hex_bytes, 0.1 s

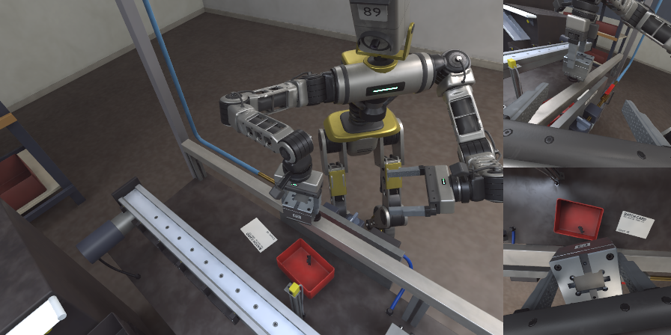R 23 680 513, 0 100 -1, -89 0 45, 80. L 251 641 495, -94 24 24, 25 1 97, 110. Camera 967, -11 71 70, 99 16 0

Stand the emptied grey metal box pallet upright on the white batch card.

86E91383E8007F188C5D68098037F87FA7F2801000
